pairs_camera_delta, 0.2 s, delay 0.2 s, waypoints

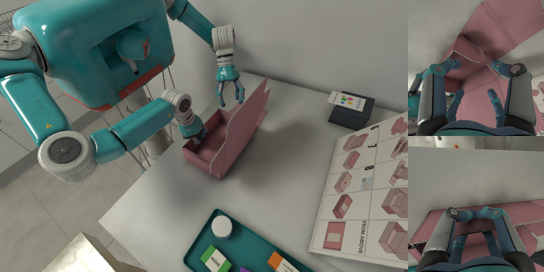R -23 7 735, 27 50 82, 95 -30 -13, 2, tips 0 -8 119, 9 0 119, 0 8 119, -8 0 119. L 100 -134 727, 17 90 40, 67 -40 62, 72, tips 0 43 123, 42 0 123, 0 -43 123, -42 0 123. Base. Camera 605, -11 -64 -76

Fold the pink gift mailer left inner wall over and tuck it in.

R: position x=+1 y=+5 z=+5 rotation rx=-0.1 ry=-0.5 rz=+0.5 grip=-2 thumb thumb_x=+0 thumb_y=+13 thumb_z=-9 index index_x=-24 index_y=+0 index_z=-18 middle middle_x=+0 middle_y=-23 middle_z=-17 ring ring_x=+23 ring_y=+2 ring_z=-18 | L: position x=-1 y=+6 z=+3 rotation rx=-3.0 ry=+5.4 rz=+3.8 grip=+1 thumb thumb_x=+0 thumb_y=+0 thumb_z=+0 index index_x=+0 index_y=+0 index_z=+0 middle middle_x=+0 middle_y=+0 middle_z=+0 ring ring_x=+0 ring_y=+0 ring_z=+0 | base forward=+0 left=+0 turn_left=+0.0
